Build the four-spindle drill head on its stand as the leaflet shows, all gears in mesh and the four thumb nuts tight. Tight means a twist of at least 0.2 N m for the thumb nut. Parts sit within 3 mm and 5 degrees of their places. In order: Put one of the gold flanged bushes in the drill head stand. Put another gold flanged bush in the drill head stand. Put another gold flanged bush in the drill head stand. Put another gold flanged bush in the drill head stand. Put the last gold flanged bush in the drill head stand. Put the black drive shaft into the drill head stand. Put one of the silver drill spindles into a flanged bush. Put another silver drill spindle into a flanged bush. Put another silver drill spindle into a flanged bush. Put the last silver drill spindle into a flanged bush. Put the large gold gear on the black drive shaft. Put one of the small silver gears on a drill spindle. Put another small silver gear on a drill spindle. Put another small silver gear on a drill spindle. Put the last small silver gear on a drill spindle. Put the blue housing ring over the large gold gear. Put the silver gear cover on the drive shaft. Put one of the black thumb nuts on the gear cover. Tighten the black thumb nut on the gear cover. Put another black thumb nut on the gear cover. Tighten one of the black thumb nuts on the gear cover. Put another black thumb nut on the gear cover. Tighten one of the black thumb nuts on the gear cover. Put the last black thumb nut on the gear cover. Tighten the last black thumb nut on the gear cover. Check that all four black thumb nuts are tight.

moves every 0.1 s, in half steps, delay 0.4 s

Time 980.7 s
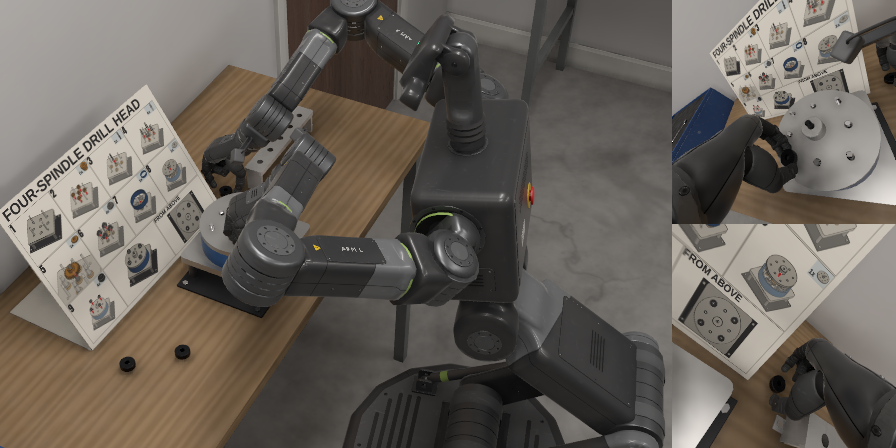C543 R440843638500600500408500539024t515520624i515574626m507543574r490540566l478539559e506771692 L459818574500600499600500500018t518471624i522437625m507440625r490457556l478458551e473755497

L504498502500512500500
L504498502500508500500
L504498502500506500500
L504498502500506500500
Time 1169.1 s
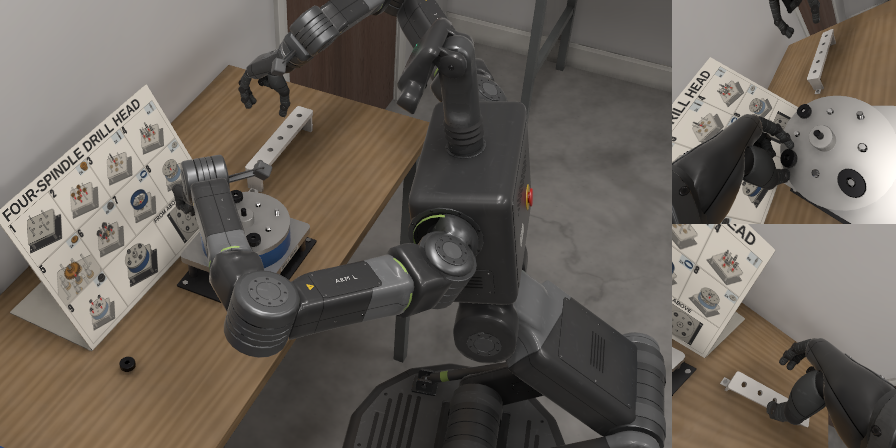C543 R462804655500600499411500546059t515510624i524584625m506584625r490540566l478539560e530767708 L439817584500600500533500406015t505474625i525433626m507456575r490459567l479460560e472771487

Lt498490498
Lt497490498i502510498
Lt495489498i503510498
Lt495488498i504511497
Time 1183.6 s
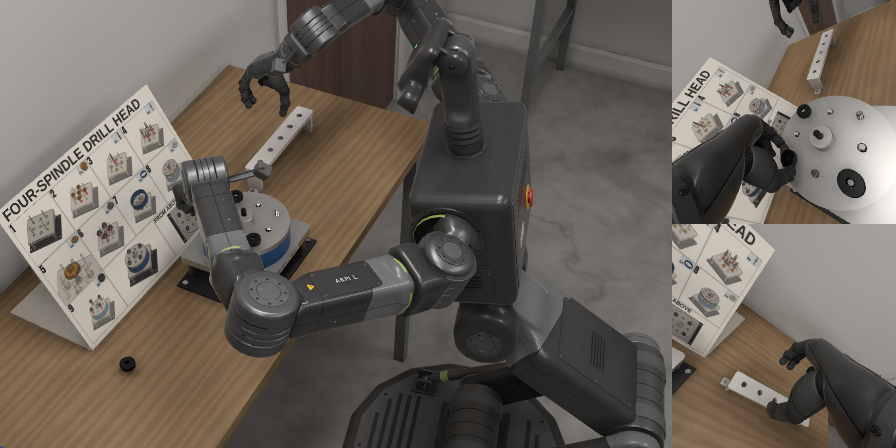C543 R462804655500600499411500546059t515510624i524584625m506584625r490540566l478539560e530767708 L440817584500600500533500406012t513472624i516436626m507456575r490459567l479460560e472771487

Lt497502500i502498500
Lt497504500i503496500
Lt499504500i501496500
Lt504504500i497496500
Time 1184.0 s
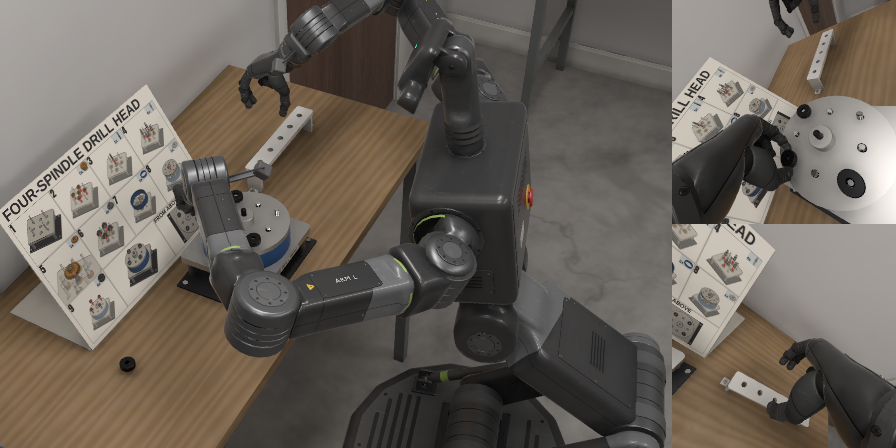C543 R462804655500600499411500546059t515510624i524584625m506584625r490540566l478539560e530767708 L440817584500600500533500406010t508471624i522437626m507456575r490459567l479460560e472771487

Lt508503500i492497500
Lt510502500i491499500
Lt507500500i494501500
Lt504494499i498506499
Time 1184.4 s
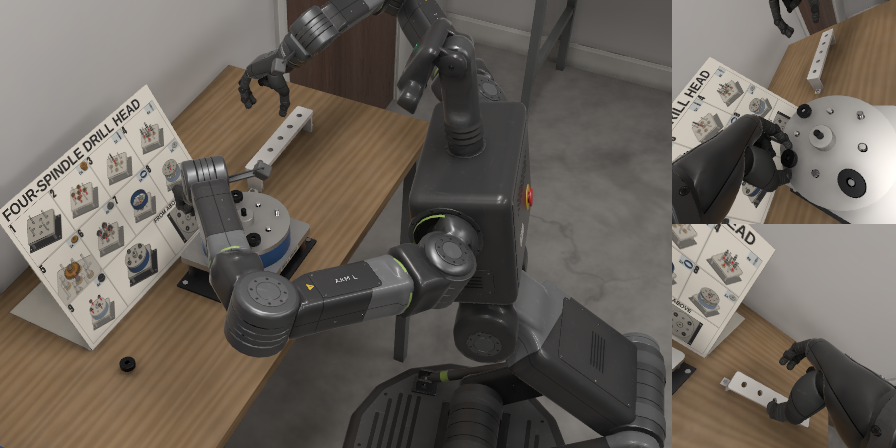C543 R462804655500600499411500546059t515510624i524584625m506584625r490540566l478539560e530767708 L439817584500600500533500406015t505474624i525433626m507456575r490459567l479460560e472771487

Lt501489498i501511498
Lt500487498i501513498
Lt498490498i502510498
hold
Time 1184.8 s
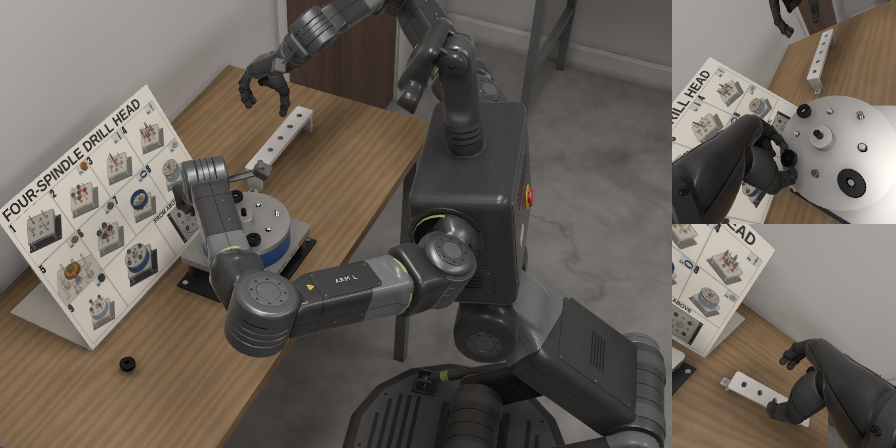C543 R462804655500600499411500546059t515510624i524584625m506584625r490540566l478539560e530767708 L439817584500600500533500406019t515477624i515430626m507456575r490459567l479460560e472771487

Lt498490497
hold
Lt498490497
Li502510497
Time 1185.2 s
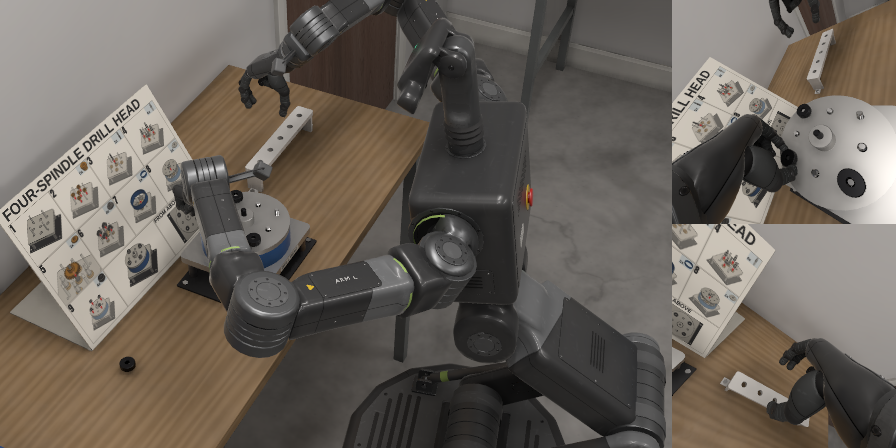C543 R462804655500600499411500546059t515510624i524584625m506584625r490540566l478539560e530767708 L440817584500600500533500406012t516472624i515436626m507456575r490459567l479460560e472771487

Lt498490498
hold
hold
Lt499501500i500498500
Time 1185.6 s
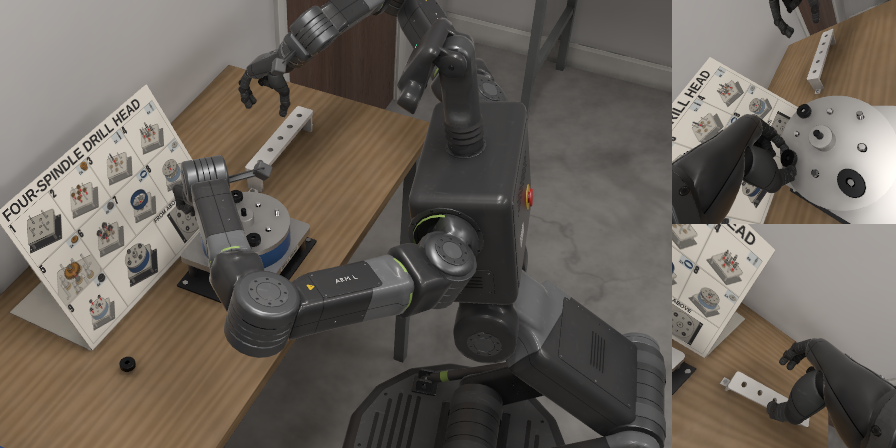C543 R462804655500600499411500546059t515510624i524584625m506584625r490540566l478539560e530767708 L440817584500600500533500406012t515472624i516436626m507456575r490459567l479460560e472771487

Lt499504500i501494500
Lt499504500
Lt501503500i499496500
Lt503502500i497499500
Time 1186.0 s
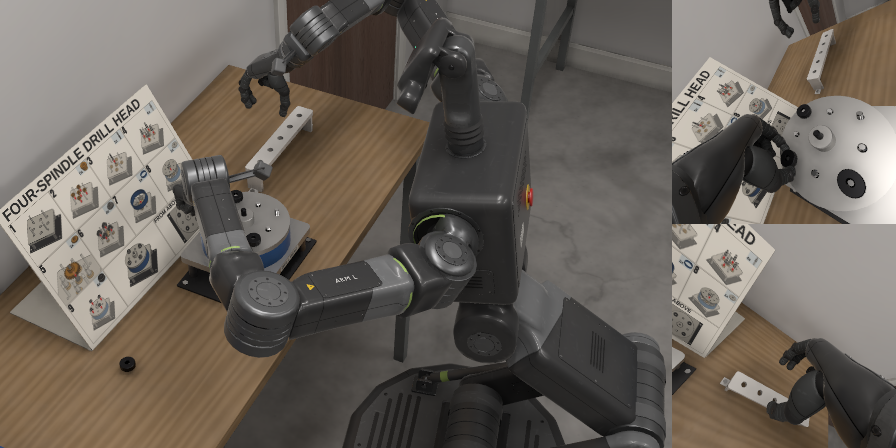C543 R462804655500600499411500546059t515510624i524584625m506584625r490540566l478539560e530767708 L440817584500600500533500406012t513472624i517436626m507456575r490459567l479460560e472771487

Lt504501500i496500500
Lt503499500i498501500
Lt502496499i500504500
Lt501491499i501509499
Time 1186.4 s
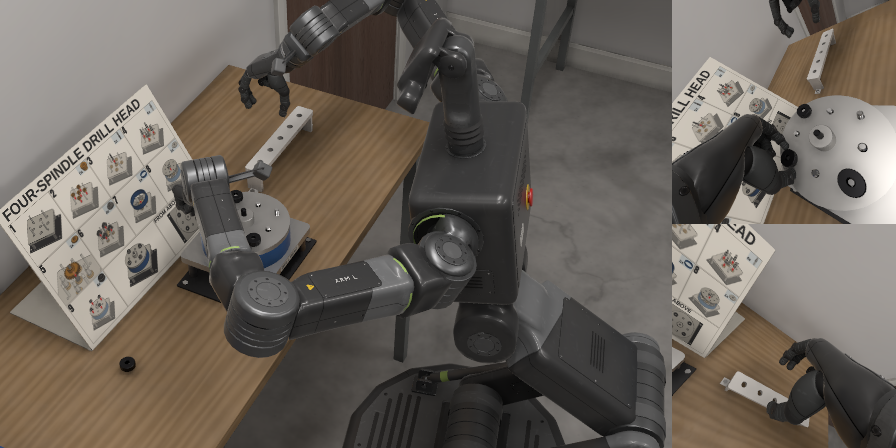C543 R462804655500600499411500546059t515510624i524584625m506584625r490540566l478539560e530767708 L439817584500600500533500406018t512476624i518431626m507456575r490459567l479460560e472771487

Lt501487498i502513498
Lt498489498i502511498
hold
hold
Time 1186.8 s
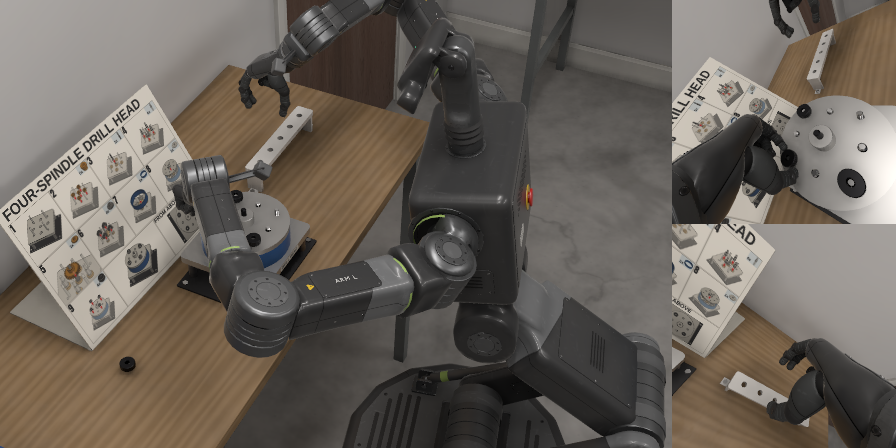C543 R462804655500600499411500546059t515510624i524584625m506584625r490540566l478539560e530767708 L439817584500600500533500406018t516476624i515431626m507456575r490459567l479460560e472771487

hold
hold
hold
hold
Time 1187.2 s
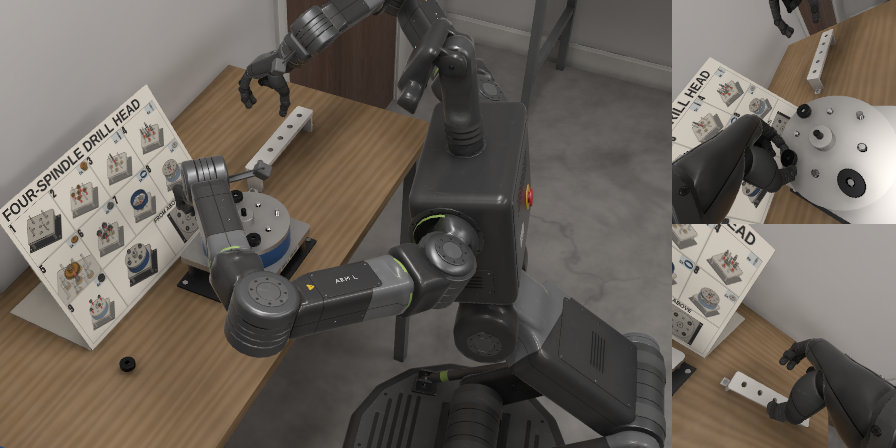C543 R462804655500600499411500546059t515510624i524584625m506584625r490540566l478539560e530767708 L440817584500600500533500406012t515472624i516436626m507456575r490459567l479460560e472771487

Lt498490497
hold
Lt501491498
Lt501497499i500503499
Lt501503500i499496500
Lt500505500i499495500
hold
